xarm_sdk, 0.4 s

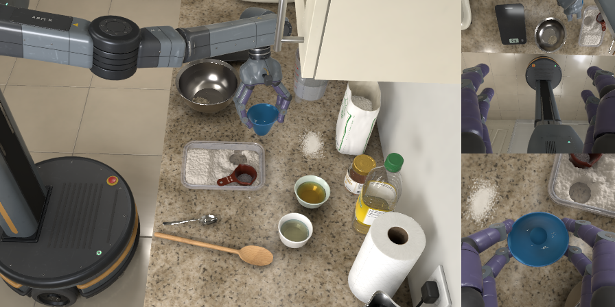R 756 -87 968, 11 -40 -91, -97 -26 0, 69, tips 22 -45 176, 22 44 176, -22 39 176, -22 -39 176. L 525 103 1441, 0 0 -100, 0 -100 0, 151, tips 22 88 176, 22 -88 176, -22 -88 176, -22 88 176. Camera 658 -1084 2087, 1 61 -79, 100 2 2
right.set_servo_cartesian([756.3, -86.5, 968.1, 179.9, -24.4, -75.1])
right.set_gripper_position(390)
right.move_thumb(21.9, -44.8, 175.6)
right.move_index(22.1, 43.8, 175.7)
right.move_middle(-22.1, 39.5, 175.5)
right.move_ring(-22.1, -39.3, 175.6)
left.set_servo_cartesian([524.7, 102.9, 1440.7, 180.0, 0.0, 0.0])
left.set_gripper_position(850)
left.move_thumb(22.1, 87.6, 175.9)
left.move_index(22.1, -87.7, 175.8)
left.move_middle(-22.1, -87.7, 175.8)
left.move_ring(-22.1, 87.7, 175.8)

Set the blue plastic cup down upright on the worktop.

right.set_servo_cartesian([756.3, -86.7, 967.7, 179.9, -24.5, -75.1])
right.set_gripper_position(531)
right.move_thumb(21.9, -61.0, 175.6)
right.move_index(22.1, 59.5, 175.6)
right.move_middle(-22.1, 59.3, 175.4)
right.move_ring(-22.1, -59.2, 175.5)
left.set_servo_cartesian([524.9, 102.7, 1440.7, 180.0, 0.0, 0.0])
